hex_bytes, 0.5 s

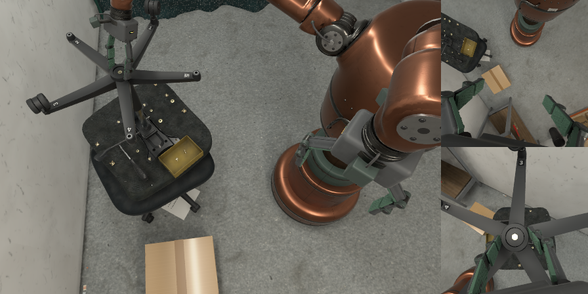R -351 784 677, -27 90 -34, -79 0 61, 71. L 215 513 169, 0 100 0, 79 0 -61, 138. Camera 1817, 0 90 43, 100 0 0

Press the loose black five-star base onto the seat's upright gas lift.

7DD7FF8A180B7EA7FE4FD8008028008008007FF000
